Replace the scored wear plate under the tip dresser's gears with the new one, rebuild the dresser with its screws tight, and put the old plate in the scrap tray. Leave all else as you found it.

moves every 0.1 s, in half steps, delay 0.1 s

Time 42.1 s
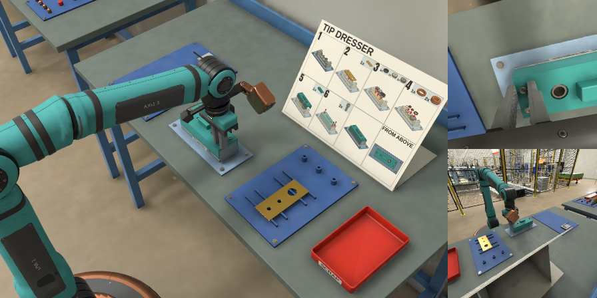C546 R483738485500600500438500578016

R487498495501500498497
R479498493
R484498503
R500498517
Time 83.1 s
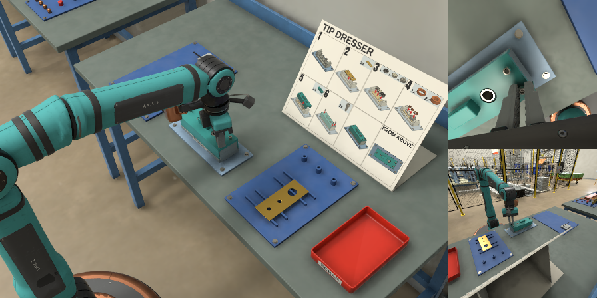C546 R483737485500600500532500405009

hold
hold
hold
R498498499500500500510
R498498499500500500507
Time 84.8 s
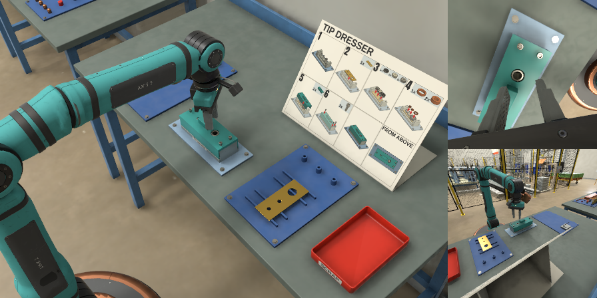C546 R477727497500600499467499406038

R468514555503598499500
R478524539502568501500
R487522519502536501503
R493512508
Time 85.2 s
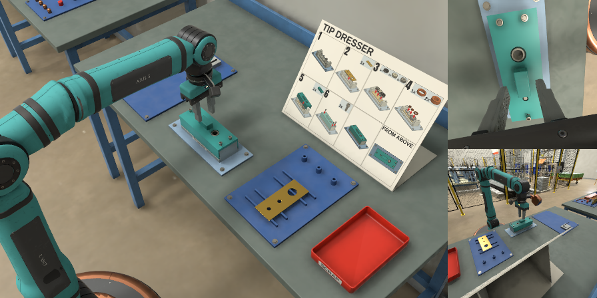C546 R472729505500600499424500435038

hold
R498500499501502498500
hold
R498498499
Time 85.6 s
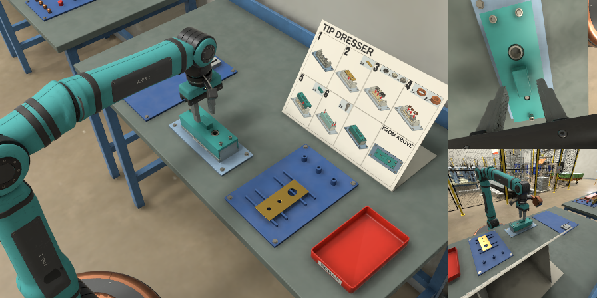C546 R472730506500600500422500438041

hold
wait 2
R499514497
R499528497
R499540497
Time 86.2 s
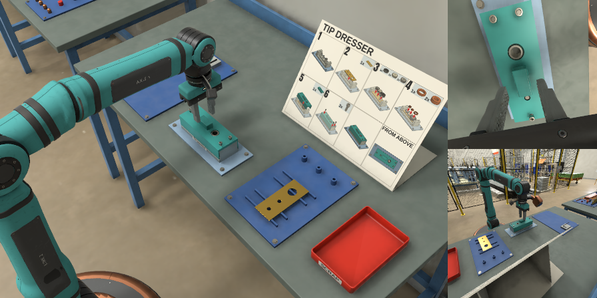C546 R472731506501600500421500438041

R498540499
R498528499
hold
hold
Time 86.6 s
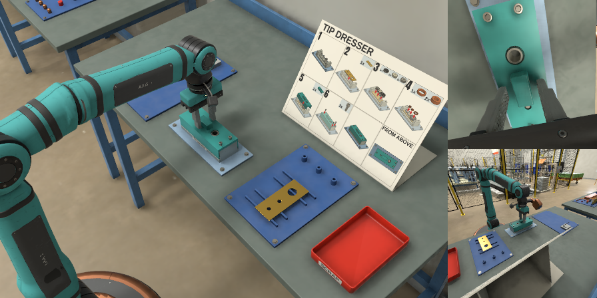C546 R472737506500600500421500438041

hold
R499498497500500500469
hold
hold
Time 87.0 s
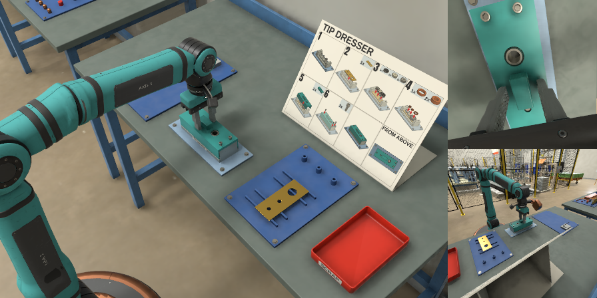C546 R472738506500600500421500438030

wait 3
R498496499
R500492500
R500488500
R498484499
R498484499
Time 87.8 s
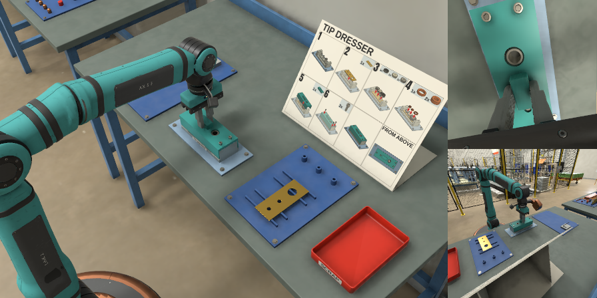C546 R472737506500600500421500438022

hold
R498498499
hold
hold
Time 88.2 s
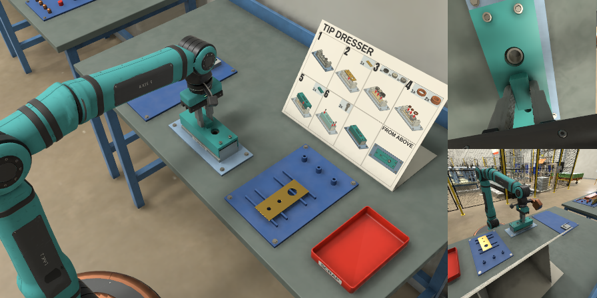C546 R472737506500600500422500438022

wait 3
R498494499
R498492499
R499490497
R499488497
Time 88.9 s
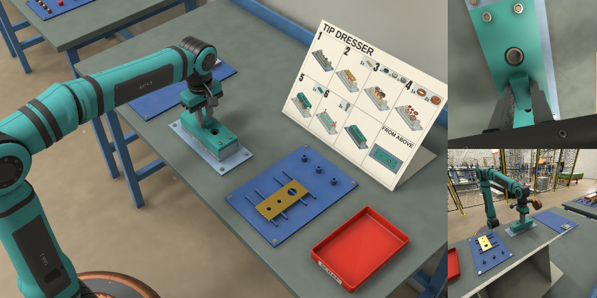C546 R472737506500600500421500438022

hold
hold
hold
hold
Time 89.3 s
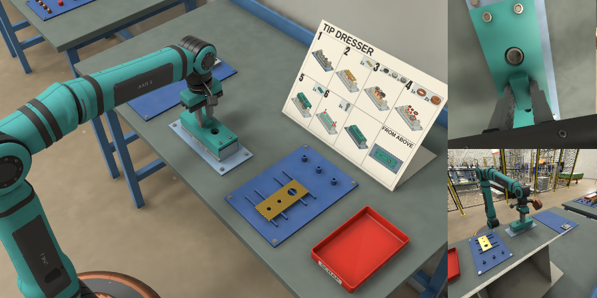C546 R472737506501600499421500438022

hold
hold
R498476499
R498456499
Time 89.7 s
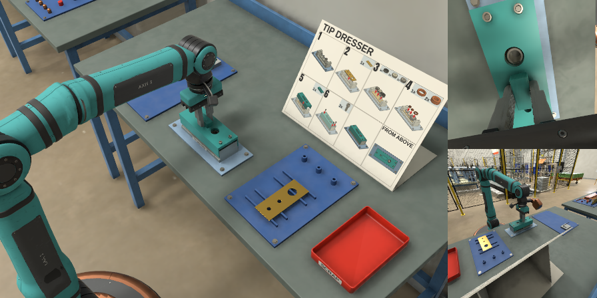C546 R472736506500600500421500438022

R498438499
R496428505
R488434534
R477444571
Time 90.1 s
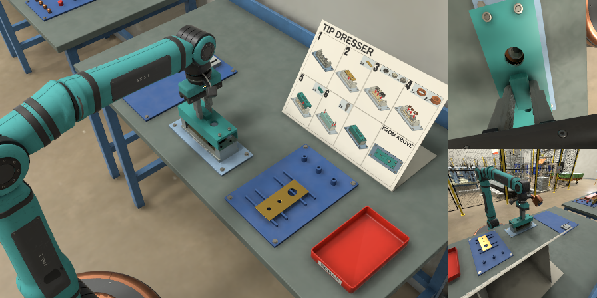C546 R471727506500600500421500438022

R467464613
R459480642
R452490661
R449494669
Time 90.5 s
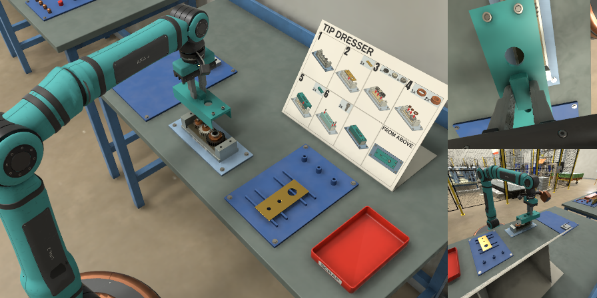C546 R467722524500600499421500438022

R449496671
R448496673
R448496673
R448496673
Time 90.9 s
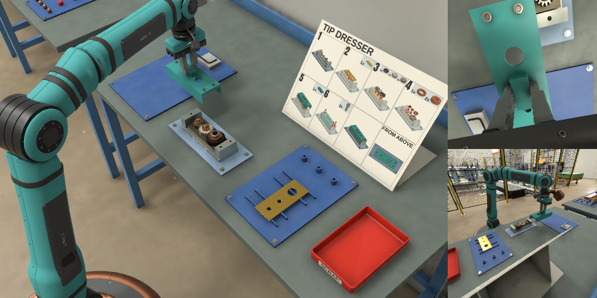C546 R459722550500600499421500438022

R450496673
R449502669
R456522650
R463548623
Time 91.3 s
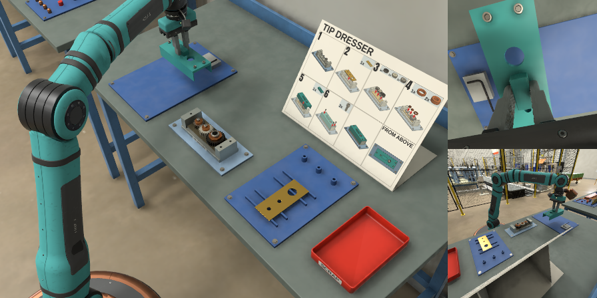C546 R451722578500600499421500438022

R477576579
R487592542
R495586515
R499566502
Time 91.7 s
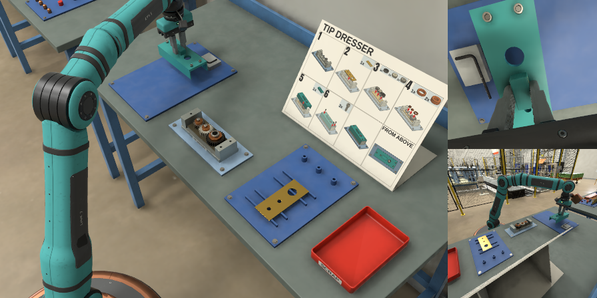C546 R448734591500600500421500438022

R501536498
hold
hold
R501498498
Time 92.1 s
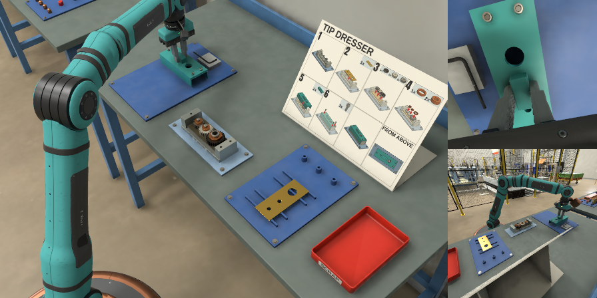C546 R447741591500600500421500438022

hold
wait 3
R501494496
R502494494
hold
